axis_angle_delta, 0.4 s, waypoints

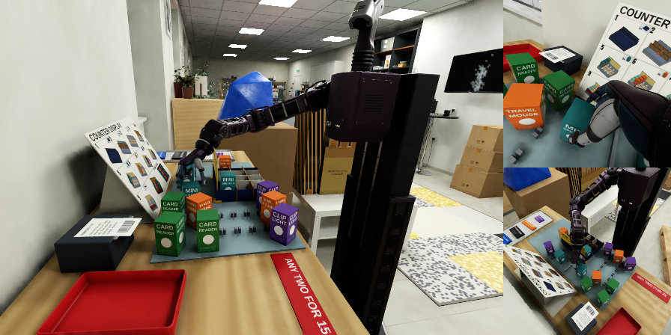R 614 35 96, -5 41 -91, 99 11 0, 43, tips 13 1 105, 13 77 105, 5 36 62, -9 34 56, -18 33 50. Base. Camera 583 772 386, -21 -93 -30, -98 21 4

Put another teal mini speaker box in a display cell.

position: 0.0 0.0 0.0; rotation: -0.20 -0.29 0.94 0.6; gripper: 3.3; thumb: 0.0 0.7 0.0; index: 0.0 -0.7 0.0; middle: 0.0 0.0 -0.1; ring: 0.0 0.0 0.0; little: -0.1 0.0 -0.1
base: 0.0 0.0 0.0
